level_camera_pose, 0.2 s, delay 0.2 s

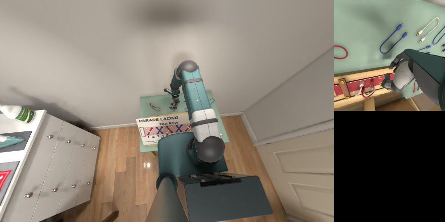R 49 899 470, -33 58 -75, 57 75 33, 8, tips 18 30 107, 18 64 108, 6 44 75. Base. Head -6 63. Camera 965, 0 89 45, 100 0 0
R512725368467558425557575533008t500500500i500500500m500500500 B500500500 E500500

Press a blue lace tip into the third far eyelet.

R521728379484581443520559578009
